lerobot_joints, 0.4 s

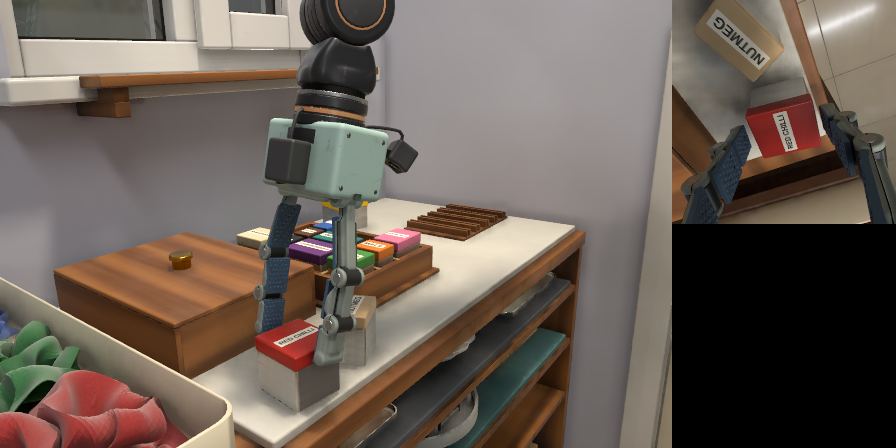R joints -1 42 45 105 -31 36 -24, 435 343 856, 3 24 -97, -99 11 0, 71. Torso joints 305. Camera 112 670 1080, 62 -74 -27, -77 -64 -3
{"j1.pos": -0.5, "j2.pos": 41.6, "j3.pos": 45.5, "j4.pos": 105.5, "j5.pos": -31.3, "j6.pos": 36.3, "j7.pos": -23.7, "grip.pos": 51, "t1.pos": 305.4}

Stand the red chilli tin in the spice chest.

{"j1.pos": -0.8, "j2.pos": 41.8, "j3.pos": 45.2, "j4.pos": 105.6, "j5.pos": -31.6, "j6.pos": 35.8, "j7.pos": -23.4, "grip.pos": 51, "t1.pos": 305.4}
